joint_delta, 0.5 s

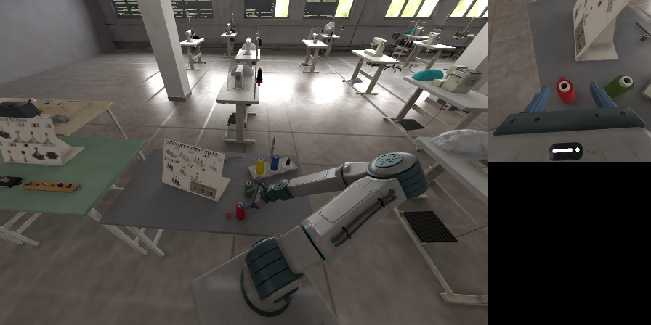R joints 94 62 54 140 1 4 78, 399 -105 163, 52 51 -68, 70 -71 1, 79. Torso joints 612. Base. Head -27 44. Camera -4 113 867, 64 -33 -70, -46 -89 0

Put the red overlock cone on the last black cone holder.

R474524472497484498479500 B500500500 E500500
